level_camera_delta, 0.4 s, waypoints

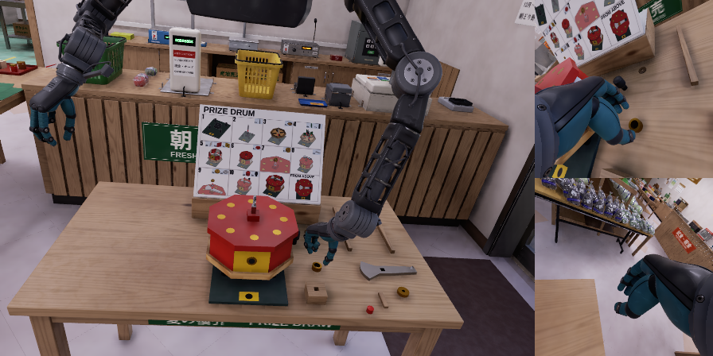R -462 374 810, 0 100 0, -57 0 -82, 22, tips 15 29 124, 24 66 126, 7 65 125, -10 41 66. L 217 662 807, 0 100 0, 55 0 -84, 42, tips 15 -18 124, 24 -75 125, 6 -75 125, -10 -40 66. Base. Camera 1516, 5 47 88, 99 -10 0

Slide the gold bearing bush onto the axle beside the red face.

R500500500t500500500i500500500m500500500r500499500 L501538500500500500499t500500500m500500500r500500500 B500500500
